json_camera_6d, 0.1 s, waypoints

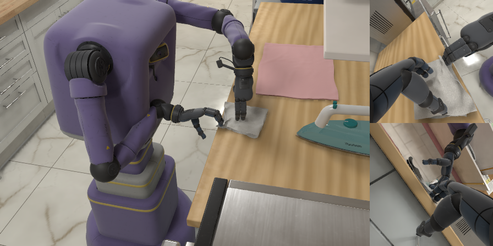R 94 20 1359, 66 74 11, 69 -55 -46, 70, tips 16 -3 106, 26 83 107, 7 83 107. L 188 -56 1352, 7 61 79, -1 -79 62, 75, tips 17 5 106, 26 -85 107, 7 -85 107. Camera 1730, -6 -79 -61
{"right": {"position": [0.094, 0.020, 1.359], "rotation": [0.283, -0.380, 0.881, 0.694, -0.552, -0.461], "gripper": 0.070, "thumb": [0.016, -0.003, 0.106], "index": [0.026, 0.083, 0.107], "middle": [0.007, 0.083, 0.107]}, "left": {"position": [0.188, -0.056, 1.352], "rotation": [-0.997, 0.055, 0.049, -0.013, -0.787, 0.617], "gripper": 0.075, "thumb": [0.017, 0.005, 0.106], "index": [0.026, -0.085, 0.107], "middle": [0.007, -0.085, 0.107]}}

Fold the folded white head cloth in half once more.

{"right": {"position": [0.093, 0.023, 1.361], "rotation": [0.276, -0.375, 0.885, 0.704, -0.548, -0.452], "gripper": 0.055, "thumb": [0.016, -0.002, 0.106], "index": [0.026, 0.073, 0.108], "middle": [0.007, 0.083, 0.107]}, "left": {"position": [0.189, -0.046, 1.360], "rotation": [-0.997, 0.052, 0.056, -0.006, -0.786, 0.618], "gripper": 0.075, "thumb": [0.017, 0.005, 0.106], "index": [0.026, -0.086, 0.106], "middle": [0.007, -0.086, 0.107]}}
